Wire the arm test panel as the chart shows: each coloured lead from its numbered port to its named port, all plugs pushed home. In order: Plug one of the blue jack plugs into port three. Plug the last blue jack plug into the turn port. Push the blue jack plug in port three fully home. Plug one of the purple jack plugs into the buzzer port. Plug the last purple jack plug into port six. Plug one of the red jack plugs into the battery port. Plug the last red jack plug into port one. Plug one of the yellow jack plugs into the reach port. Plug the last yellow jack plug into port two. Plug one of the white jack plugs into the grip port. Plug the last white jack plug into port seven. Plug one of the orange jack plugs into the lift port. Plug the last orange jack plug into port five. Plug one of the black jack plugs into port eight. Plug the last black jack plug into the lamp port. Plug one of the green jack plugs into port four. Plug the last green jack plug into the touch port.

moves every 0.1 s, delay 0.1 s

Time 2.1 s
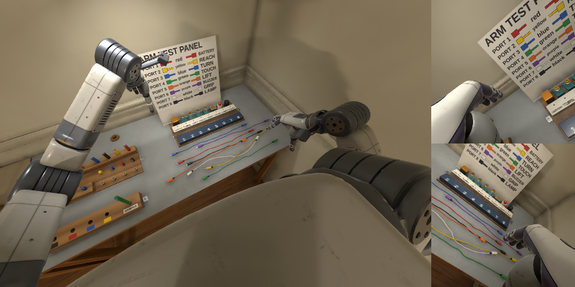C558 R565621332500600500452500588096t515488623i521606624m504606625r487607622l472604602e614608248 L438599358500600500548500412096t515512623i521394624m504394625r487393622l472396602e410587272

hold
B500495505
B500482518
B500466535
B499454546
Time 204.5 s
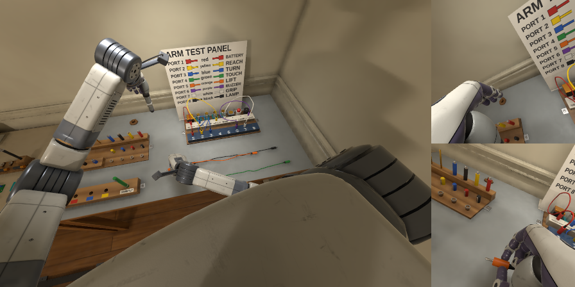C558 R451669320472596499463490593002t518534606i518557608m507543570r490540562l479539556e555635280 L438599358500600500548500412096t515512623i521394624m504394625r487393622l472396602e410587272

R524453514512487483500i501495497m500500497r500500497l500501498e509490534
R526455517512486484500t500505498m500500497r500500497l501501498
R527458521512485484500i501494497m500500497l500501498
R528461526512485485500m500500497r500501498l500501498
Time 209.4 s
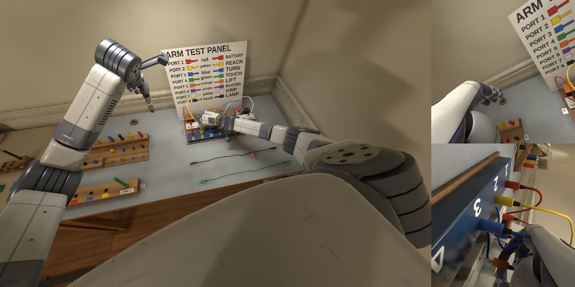C558 R488673404485551585401499484002t518534606i519557608m507544567r490542559l478540553e574610320 L438599358500600500548500412096t515512623i521394624m504394625r487393622l472396602e410587272

R501505497t500504498i500495497
R502505497t501505498m500500499r500500499
R502505498i501494497m500500498r500501498l500501499
Rt501506498m500501497l500501498
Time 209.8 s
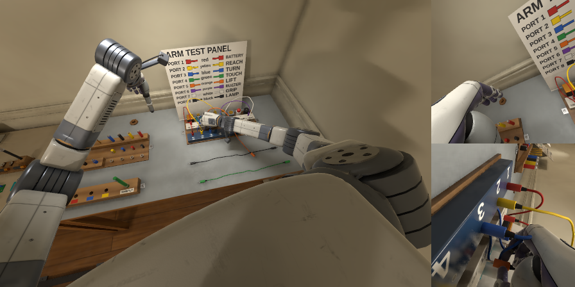C558 R488673403485551585401498483001t516534606i518557608m507544566r490542559l478541553e574611320 L438599358500600500548500412096t515512623i521394624m504394625r487393622l472396602e410587273

Ri502493497r500501498
Rt502507497
Ri501493496m500500499
R501503500r500500499
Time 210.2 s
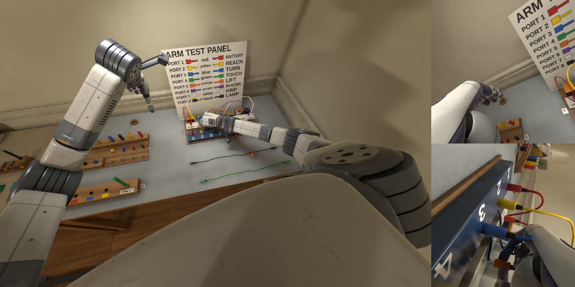C558 R488674403485551585401498483002t516534606i520557608m507545564r490543557l478541552e574611320 L438599358500600500548500412096t515512623i521394624m504394625r487393622l472396602e410587273

R501500500
R501496500
R501491500
R501489499t501506498i501494497
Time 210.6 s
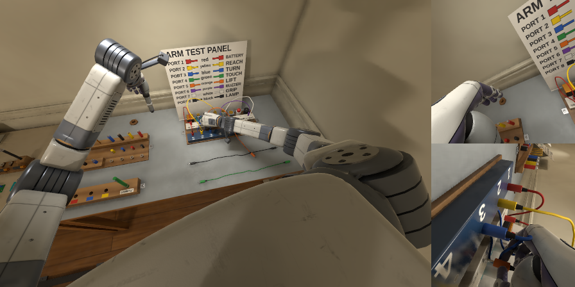C558 R489673402485551585401499484002t517534606i518556608m507545563r490543556l478541551e576610320 L438599358500600500548500412096t515512623i521394624m504394625r487393622l472396602e410587272

R500487500t501504499i501495498
R500487501t501503499i501496498m500500502r500500501l501500501
R499488501r500499502
R500492500m500499503l501499502
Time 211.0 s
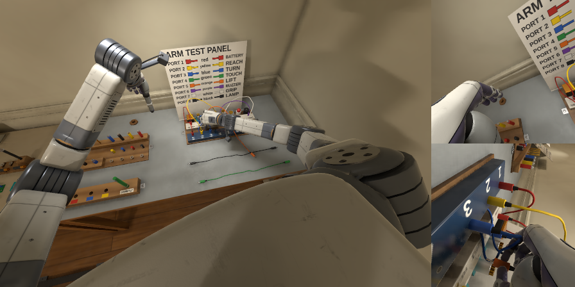C558 R489668403485551585401499484002t517534607i519556609m507545564r490543557l478541552e578607321 L438599358500600500548500412096t515512623i521394624m504394625r487393622l472396602e410587272

R501495500
R500498500
hold
hold
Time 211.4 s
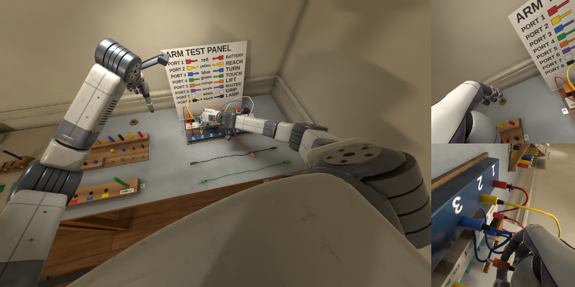C558 R489666403485551585401499484001t517534607i519556609m507544566r490542558l479540553e579606322 L438599358500600500548500412096t515512623i521394624m504394625r487393622l472396602e410587272

R500501500
R499505500500499499500
R498509500
R498512501500499499500
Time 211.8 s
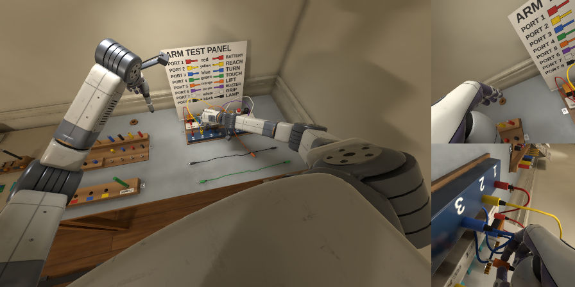C558 R488668403485551585402500483001t517534607i519556609m507544566r490542558l479540553e577607322 L438599358500600500548500412096t515512623i521394624m504394625r487393622l472396602e410587272

R499513501
R500511501
R500508500
R501506500
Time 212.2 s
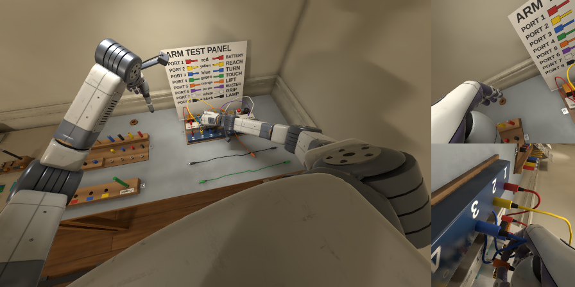C558 R488672403485551585402500482001t517534607i519556609m507544566r490542558l479540553e575609321 L438599358500600500548500412096t515512623i521394624m504394625r487393622l472396602e410587272

R501505499
R500505499
R500505499
R501504499
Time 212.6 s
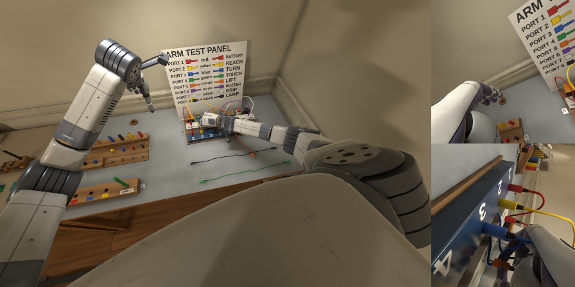C558 R488674403485551585402500482001t517534607i519556609m507544566r490542558l479540553e574610320 L438599358500600500548500412096t515512623i521394624m504394625r487393622l472396602e410587272

R501504498t501504498i501495497r500500501
Rt501505498m500500499r500501500
R501503499t501506498i501494497m500501498r500501499l500501499
Rt501506497r500501498
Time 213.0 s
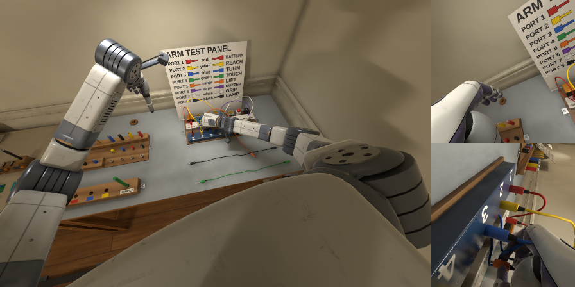C558 R488674402485551584402500482002t517534606i519556609m507544565r490542559l479541553e574610320 L438599358500600500548500412096t515512623i521394624m504394625r487393622l472396602e410587273

Rt501507497i501493496m500501498r500501498l500501498
hold
Rt502513494i502487493m499500500
Rt503520489i504481487r500499500l500500501
